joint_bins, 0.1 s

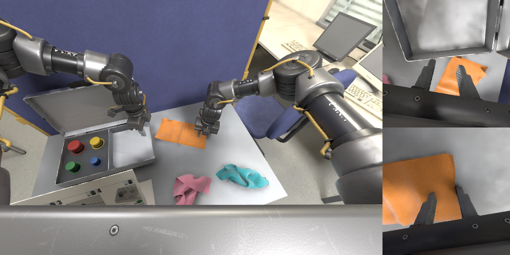R joints 85 7 -121 86 -53 -3 0, 507 -65 15, 1 9 -100, -18 -98 -9, 38. L joints 101 27 -119 112 -64 0 80, 473 206 131, 0 1 -100, 100 -5 0, 40. Torso joints 785. Base. Head 0 56. Camera 122 0 669, 56 0 -83, 0 -100 0

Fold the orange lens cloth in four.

128 124 128 124 125 131 129 101 128 128 128 128 128 128 128 93 128 128 128 128 128 128
